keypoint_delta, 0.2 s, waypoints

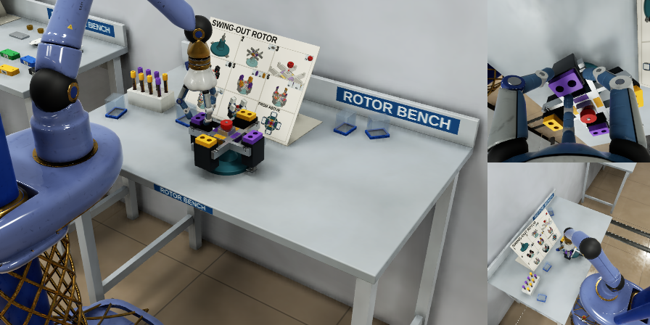R -123 826 1566, 0 100 0, 99 0 -10, 52, tips 0 -34 147, 29 17 147, -30 17 146. Base. Camera 943, 0 53 85, 100 1 0

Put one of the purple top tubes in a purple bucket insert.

R496480504499502502507500500t500500500i500500500m500500500 B500500500
